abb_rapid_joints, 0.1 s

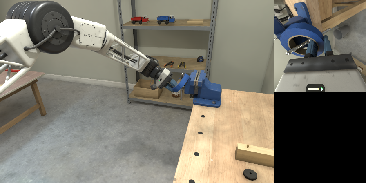R joints -34 27 35 62 -63 63 24, 977 464 921, 58 -57 -59, -41 41 -81, 21. Camera 436 -349 1425, 33 82 -47, 91 -40 -6
MoveAbsJ [-34.0,27.4,34.5,61.9,-63.5,62.5,23.8], vmax, fine, tool0;
g_MoveTo 21.0;

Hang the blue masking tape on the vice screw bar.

MoveAbsJ [-34.0,27.5,34.5,61.9,-63.7,62.9,23.6], vmax, fine, tool0;
g_MoveTo 36.0;
